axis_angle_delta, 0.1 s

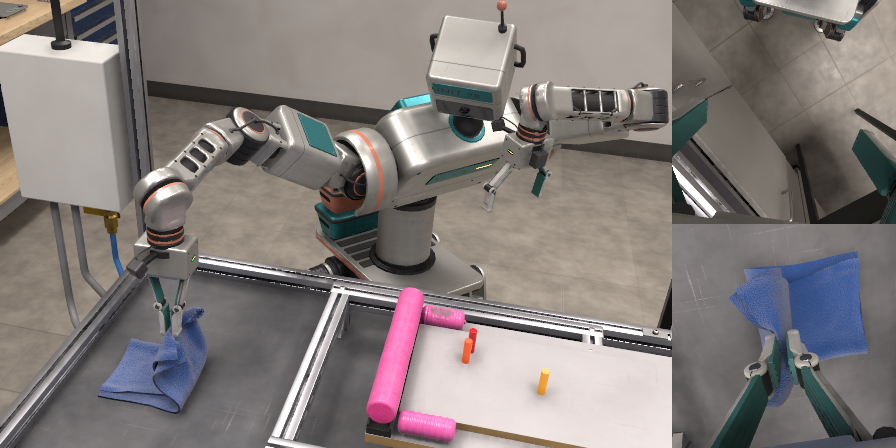R 456 -865 918, 5 -4 -100, -68 -74 0, 8. L 437 -16 947, -12 0 -99, 0 100 0, 144. Camera 1588 -1242 1831, -72 47 -51, 52 85 4

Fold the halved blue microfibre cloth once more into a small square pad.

right position: -0.5 -0.4 -0.9; gripper: 0.4
left position: 0.0 0.0 0.0
